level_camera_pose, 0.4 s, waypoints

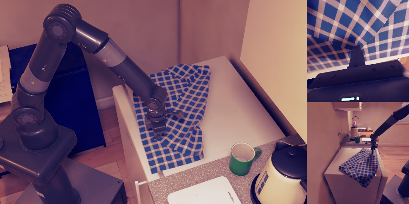R -39 1173 890, -1 100 0, 24 0 -97, 0. Camera 2038, -3 74 68, 100 5 0
R490793473499600500524500403000

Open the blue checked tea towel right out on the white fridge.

R491788473499600499524500403040
